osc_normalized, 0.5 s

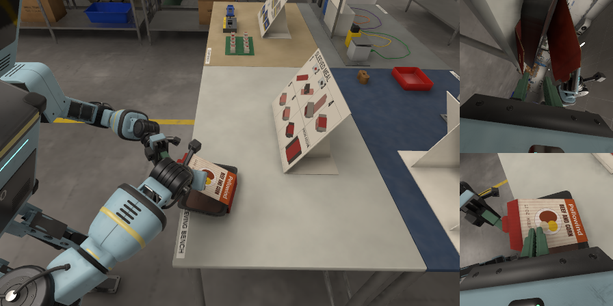R 586 113 975, 5 67 -74, 99 -13 -5, 3. L 500 172 922, 61 -79 -12, 17 -2 99, 30. Base. Camera 730 -403 1593, -5 71 -70, 100 9 1

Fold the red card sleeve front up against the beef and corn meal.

[-0.109, 0.068, -0.268, 0.011, 0.043, -0.005, 0.88, -0.091, 0.150, -0.036, 0.002, 0.051, 0.008, -0.27, 0.000, 0.000, 0.000]
